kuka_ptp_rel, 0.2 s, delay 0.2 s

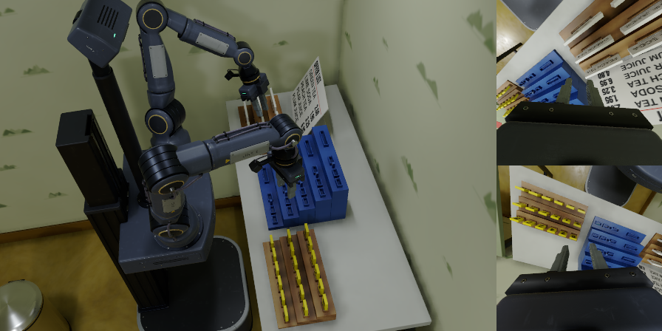R joints 0 8 15 98 -22 81 -3, 399 -208 295, 0 0 -100, -41 91 0, 40. L joints -23 5 -30 119 -4 45 -46, 394 234 190, 20 -23 -95, 64 76 -4, 28. Torso joints 505. Base. Camera 267 -1039 1370, 3 66 -75, 99 -13 -8

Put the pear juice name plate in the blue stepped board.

R: PTP_REL {A1 1.16, A2 0.83, A3 0.13, A4 2.58, A5 -0.98, A6 -3.71, A7 -7.65}
R: GRIP(28.5)
L: PTP_REL {A1 2.80, A2 2.55, A3 0.53, A4 -2.79, A5 -0.86, A6 2.25, A7 -9.11}
